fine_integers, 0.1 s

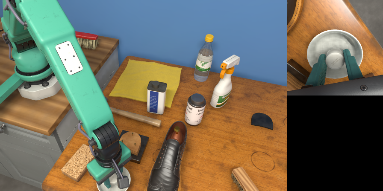R 419 -259 840, 0 0 -100, -47 -88 0, 33. Camera 604 -533 1498, -23 67 -70, 95 32 0
41875,-25932,84039,-30454,7688,30,3265

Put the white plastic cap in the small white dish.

41878,-25934,83382,-30421,7822,25,47
